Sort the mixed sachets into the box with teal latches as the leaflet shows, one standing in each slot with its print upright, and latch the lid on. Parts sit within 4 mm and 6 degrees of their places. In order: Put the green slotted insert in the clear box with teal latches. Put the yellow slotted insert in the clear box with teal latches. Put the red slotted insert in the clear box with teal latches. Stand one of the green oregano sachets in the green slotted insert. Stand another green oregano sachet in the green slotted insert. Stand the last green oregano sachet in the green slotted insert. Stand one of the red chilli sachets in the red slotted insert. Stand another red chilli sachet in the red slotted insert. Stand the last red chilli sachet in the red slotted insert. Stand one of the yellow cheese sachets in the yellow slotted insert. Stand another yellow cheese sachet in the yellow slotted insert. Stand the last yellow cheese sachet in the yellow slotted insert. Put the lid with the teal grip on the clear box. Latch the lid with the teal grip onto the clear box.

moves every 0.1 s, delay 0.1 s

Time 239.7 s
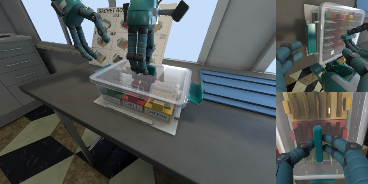C535 R502525317500600500456500410012t500478645i512508647m488508647e563457275 L467516336555579473571439465078t500548646i512453647m488453647e391463292 E515535

Rt500488500i500516500m500517500
Rt500487500i500522500m500527499
Rt500492500i500518500m500525498
Rt500499500i500512500m500517499
R500499500t500503500i500507500m500502500
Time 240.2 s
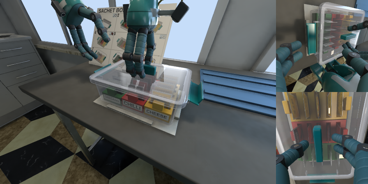C535 R502526317500600500456500410048t500465646i512528647m488533646e563457275 L467516336555579473571439465078t500548646i512453647m488453647e391462292 E515535

R500491500m500496501
R500482499t500495500i500508500m500501501
R503478498501496501500t500486500i500514500m500512501
R507480497502492503500t500485500i500513500m500514500
R513488495504484505500
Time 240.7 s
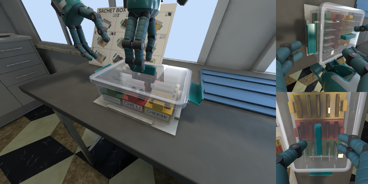C535 R503519316499600501460501408065t500459646i512541647m488540647e565454275 L467516336555579473571439465078t500548646i512453647m488453647e391462292 E515535

R518498492507478507500
R521502490509474507500
R522501489511472507500
R522501489513471506500
R523501489513472506500
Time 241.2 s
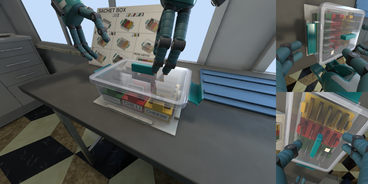C535 R512517312486598512497511401078t500452646i512547647m488547646e584454269 L467516336555579473571439465078t500548646i512453647m488453647e391462292 E515535

R523501489513472506500
R523501489513472506500
R523502489513472506500
R523502490514472506500
R522504490515472505500
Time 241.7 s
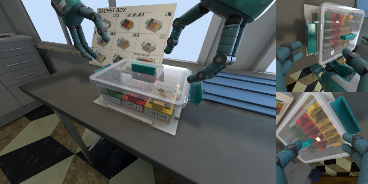C535 R525518306463590523547540421078t500452646i512547647m488547646e607460254 L467516336555579473571439465078t500548646i512453647m488453647e391462292 E515535

R521505490515473504500e527510468
R518507492514477504500e521509472
R514508494513482503500
R509507496510488502500
R506505497507492501500
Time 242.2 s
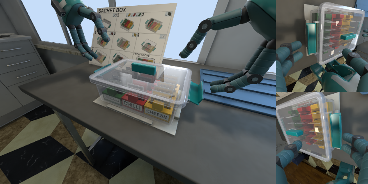C535 R533520302448581527568559456078t500452646i512547647m488547646e620466238 L467516336555579473571439465078t500548646i512453647m488453647e391462292 E515535

hold
hold
R500500500500500500500
hold
L501502500
L503508498
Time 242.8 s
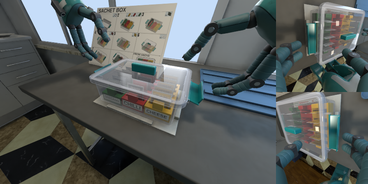C535 R535521302445579528570562465078t500452646i512547647m488547646e622467235 L467516336555579473571439465078t500548646i512453647m488453647e391462292 E515535

L506516496
L508522495
L509523495
L510522495
L511520495
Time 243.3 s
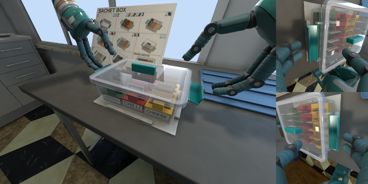C535 R535521302445579528570562465078t500452646i512547647m488547646e622467235 L471524334555579473571439465078t500548646i512453647m488453647e392466292 E515535

L512514495
L512506494
L507497496
L503490498
L501486500
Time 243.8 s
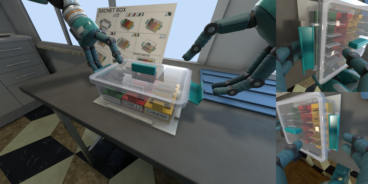C535 R535521302445579528570562465078t500452646i512547647m488547646e622467235 L476530331555579473571439465078t500548646i512453647m488453647e394469293 E515535

R500501500 L501485500
R498509502 L503486498
R497517503 L505489497
R495520503 L506492497
R493519504 L505494498
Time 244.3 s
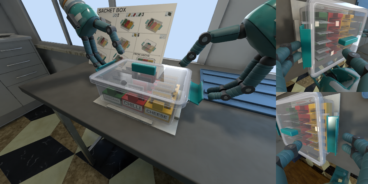C535 R534526303445579528570562465078t500452646i512547647m488547646e622469237 L478523330555579473571439465079t500548646i512453647m488453647e394466293 E515535

R490514505 L504497498
R490507506 L502499499
R493498504 L497496502
R497491501 L491492505
R499486500 L485487508
